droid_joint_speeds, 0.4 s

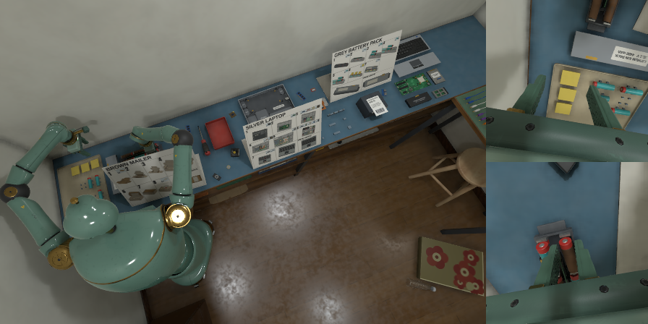R joints 124 25 -126 94 -92 75 127, 541 -146 39, -1 0 -100, -100 -1 1, 23. L joints 129 22 -116 72 148 -100 -17, 607 155 169, 0 0 -100, -100 1 0, 61. Torso joints 225. Base. Camera -100 -482 1354, 29 -8 -95, -33 -94 -2

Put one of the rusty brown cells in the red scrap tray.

[-0.03, 0.00, -0.01, 0.00, -0.02, -0.03, 0.02, 0.79, 0.00, 0.00, 0.00, 0.00, 0.00, 0.00, 0.00, 0.44, 0.000, 0.000, 0.000, 0.000]
